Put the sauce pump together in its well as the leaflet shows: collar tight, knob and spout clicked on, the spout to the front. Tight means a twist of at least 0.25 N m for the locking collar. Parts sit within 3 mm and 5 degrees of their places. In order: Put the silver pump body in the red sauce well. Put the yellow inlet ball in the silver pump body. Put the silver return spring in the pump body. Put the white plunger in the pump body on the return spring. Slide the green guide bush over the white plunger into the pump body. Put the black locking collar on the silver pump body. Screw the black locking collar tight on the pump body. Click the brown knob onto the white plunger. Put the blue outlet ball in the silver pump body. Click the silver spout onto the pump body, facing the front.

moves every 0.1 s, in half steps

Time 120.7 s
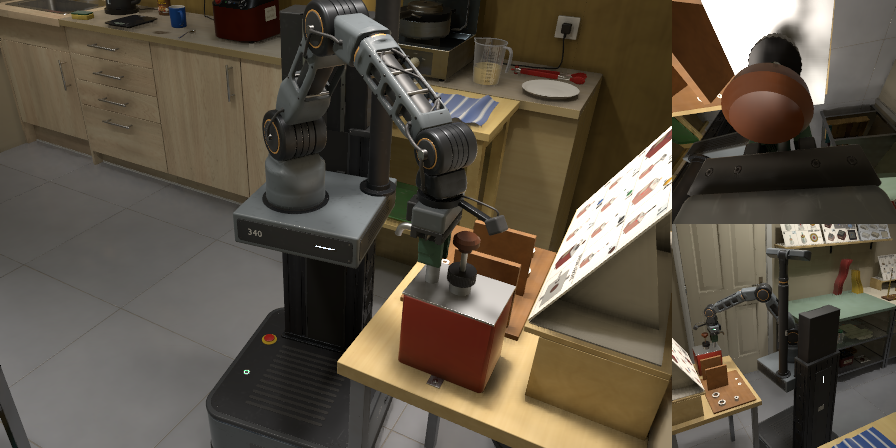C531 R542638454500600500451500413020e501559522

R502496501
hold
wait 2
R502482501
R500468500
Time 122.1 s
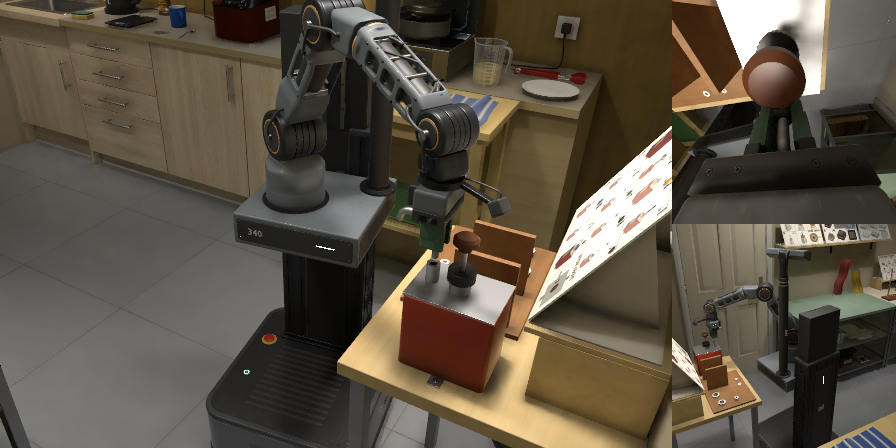C531 R542631454501600500451500413020e500557524

R498508499
R498510499
R498512499
R500512500
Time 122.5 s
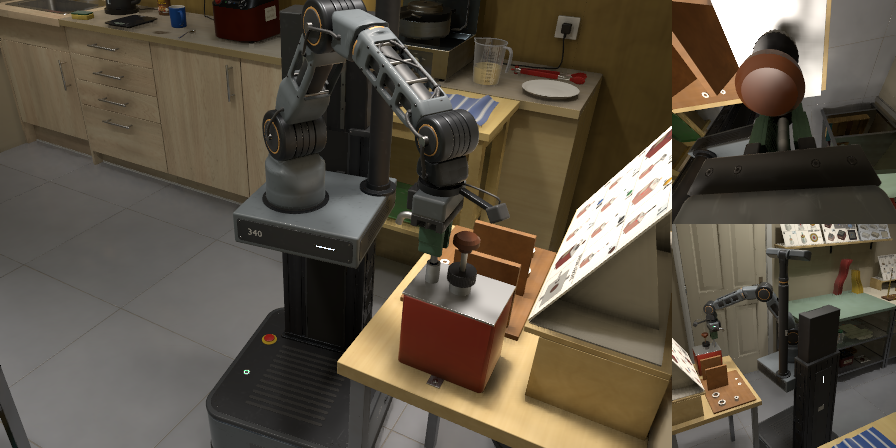C531 R542633454500600501450501413020e500558523

R500510500
R500510500
R500510500
R500512500
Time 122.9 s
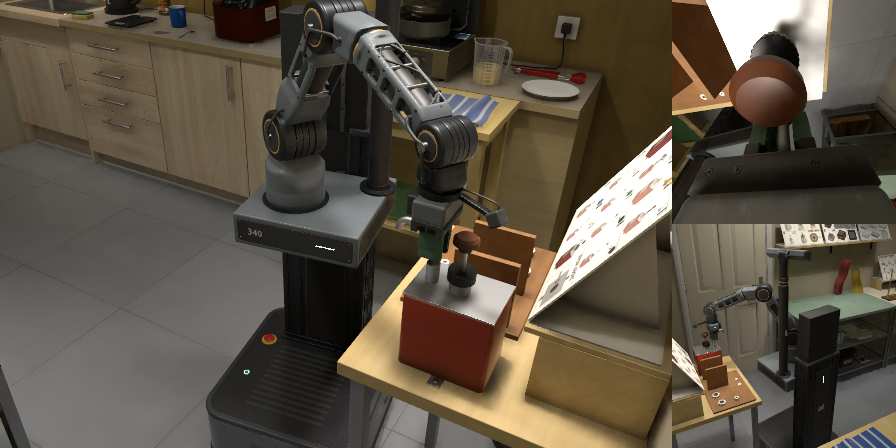C531 R542635454500600501450501413020e501558523

R500510500
R500510500
R500510500
R500510500
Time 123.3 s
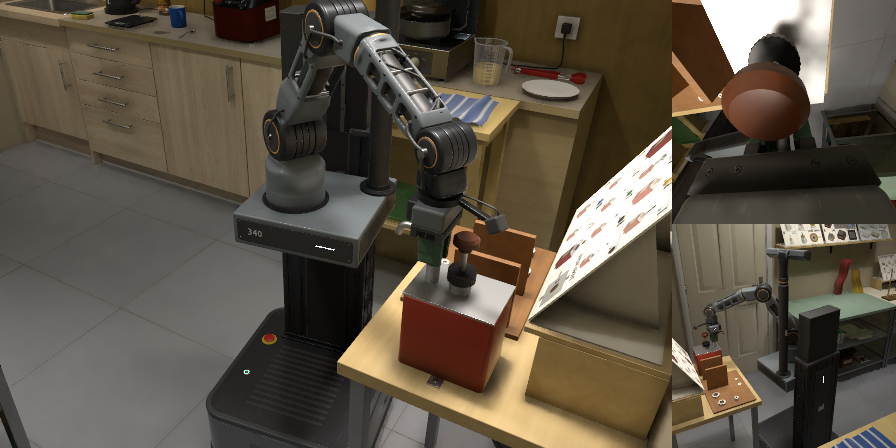C531 R542637454500600501450501413020e501559522

R500510500
R500510500
R500510500
R500514500
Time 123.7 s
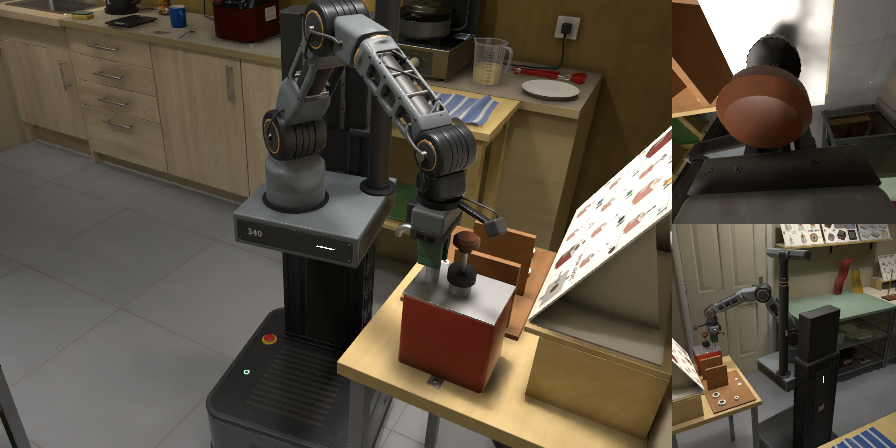C531 R542639454500600500450500413020e501559522

R500516500
R500500500
hold
hold
